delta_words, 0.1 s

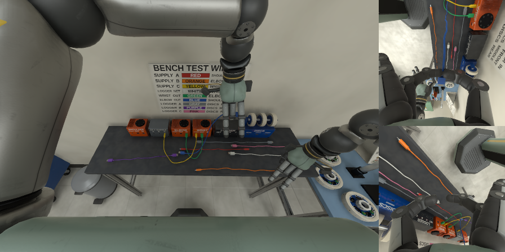R 397 545 214, -17 98 5, -58 -6 -81, 15, tips 0 -17 129, 23 100 131, 0 16 131, -23 96 135. L 152 343 328, 17 98 -7, 11 5 99, 0, tips 0 11 128, 23 -101 131, 0 -6 130, -23 -104 128. Base. Head 0 51. Camera 708, 0 78 63, 100 0 0

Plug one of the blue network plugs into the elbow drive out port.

R right 0t500500501i500503497m500500500r500504496 L up 23 tipaway 0t500492496i500500499m500513491r500500500 B500500500 E500499
